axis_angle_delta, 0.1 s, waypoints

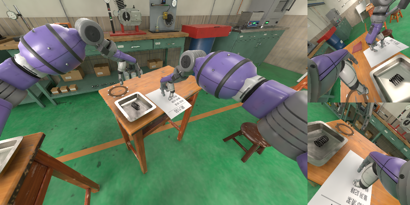R 631 157 769, -3 -6 -100, 45 89 -7, 15, tips 15 26 124, 15 68 125, 6 44 75, -10 40 67. L 573 327 857, 1 0 -100, -91 41 -1, 57, tips 15 2 124, 15 -96 125, 6 -44 74, -10 -40 66. Head 25 42. Camera 218 36 1100, 67 32 -66, 43 -90 0

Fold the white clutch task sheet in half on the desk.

right position: 0.0 0.0 -0.6; rotation: 0.78 -0.55 -0.30 0.6; gripper: 1.6; thumb: 0.0 0.0 0.1; index: 0.0 0.0 0.0; middle: -0.1 0.0 0.0; ring: 0.0 0.0 0.0
left position: 0.0 -0.1 -0.1; rotation: -0.25 -0.05 0.97 0.4; gripper: 5.7; thumb: 0.0 0.0 0.0; index: 0.0 0.0 0.0; ring: 0.0 0.0 -0.1
head: 0.1 0.0
